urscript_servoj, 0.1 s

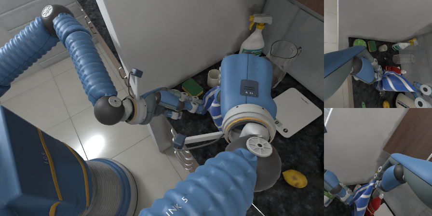R joints 158 24 6 90 -129 36 88, 783 -243 372, 36 35 -86, 61 61 50, 0, tips 25 64 198, 42 80 200, 11 81 200, -18 69 90. L joints 108 3 86 99 57 86 32, 721 -192 230, 74 -60 -30, -27 -68 68, 0, tips 26 -63 199, 41 -80 200, 12 -82 200, -18 -69 90. Torso joints 135. Camera 488 -458 865, 17 46 -87, 85 -52 -10
servoj([2.7545, 0.4258, 0.1120, 1.5691, -2.2485, 0.6280, 1.5273]) # right
rq_move(255) # right
set_thumb([0.025, 0.064, 0.198]) # right
set_index([0.042, 0.080, 0.200]) # right
set_middle([0.011, 0.081, 0.200]) # right
set_ring([-0.018, 0.069, 0.090]) # right
servoj([1.8858, 0.0591, 1.5047, 1.7267, 1.0009, 1.5005, 0.5537]) # left
rq_move(255) # left
set_thumb([0.026, -0.063, 0.199]) # left
set_index([0.041, -0.080, 0.200]) # left
set_middle([0.012, -0.082, 0.200]) # left
set_ring([-0.018, -0.069, 0.090]) # left
set_torso([0.135])

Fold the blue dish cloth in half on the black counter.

servoj([2.7701, 0.4550, 0.1135, 1.6110, -2.2319, 0.5818, 1.4914]) # right
set_thumb([0.030, 0.099, 0.184]) # right
set_index([0.037, 0.064, 0.193]) # right
set_middle([0.009, 0.065, 0.191]) # right
servoj([1.9194, 0.0610, 1.4769, 1.7334, 1.0143, 1.5032, 0.4465]) # left
set_thumb([0.030, -0.099, 0.184]) # left
set_index([0.037, -0.064, 0.193]) # left
set_middle([0.009, -0.065, 0.191]) # left
